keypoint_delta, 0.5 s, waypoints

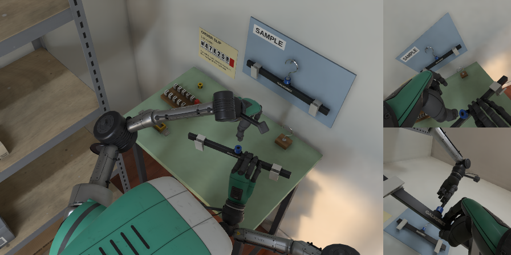R 170 966 630, 43 -3 90, -9 -100 1, 18, tips 14 21 124, 20 55 126, 4 55 126, -13 54 122, -28 49 109. L 168 877 674, 6 100 3, -62 6 -78, 43, tips 15 -6 124, 15 -86 125, 7 -44 75, -10 -40 66, -22 -40 59. Base. Camera 1144, 0 79 61, 100 0 0

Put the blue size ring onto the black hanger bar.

R486517494501485498505514497t502530491i499483493m500494497r500497499l500499499 L575563549539499552507491505t500480500i500517500m500500500r500500500l500500500 B500500500
